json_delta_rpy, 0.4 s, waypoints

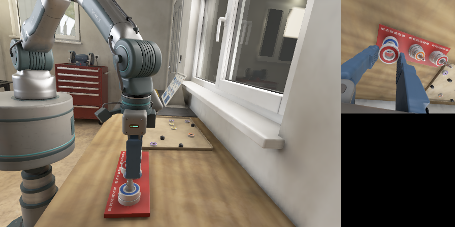R 268 -599 909, 4 9 -100, 39 92 10, 46. Base. Camera 116 -991 1156, 51 81 -27, 86 -51 9

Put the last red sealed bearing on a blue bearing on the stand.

{"arm": {"position": {"x": 0.2, "y": 0.6, "z": -41.0}, "grip": 0.40}, "base": {"forward": 0.0, "left": -0.2, "turn_left": 0.0}}
